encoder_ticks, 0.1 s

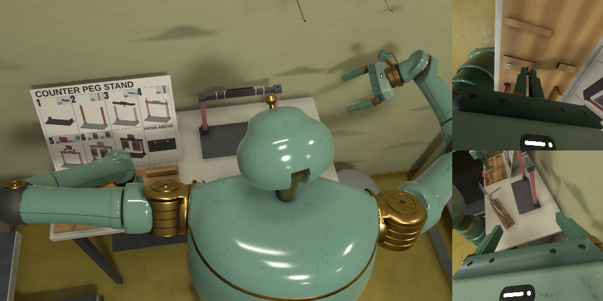R joints 77 51 -70 70 -78 94 71, 543 -236 230, -4 82 -57, 100 5 0, 110. L joints 57 98 -92 133 81 -68 -17, 235 414 49, 0 0 -100, 98 20 0, 7. Torso joints 355. Base. Camera -277 90 1232, 51 3 -86, 6 -100 0
2923,2623,1256,2847,1165,3123,2852,110,2693,3165,1002,3565,2973,1279,1857,7,355,0,0,2048

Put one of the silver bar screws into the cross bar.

2923,2623,1256,2846,1165,3123,2852,110,2715,3175,1057,3587,3057,1208,1865,0,355,0,0,2048
